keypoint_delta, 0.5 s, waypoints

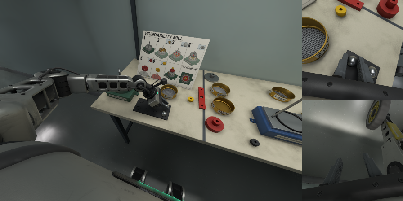R 328 785 -134, -4 98 20, -98 0 -19, 50. L 84 444 344, 66 75 -2, -1 -1 -100, 24. Base. Camera 1273, 0 76 65, 100 0 0

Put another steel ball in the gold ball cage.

L480459504500500505502499491 B500500500
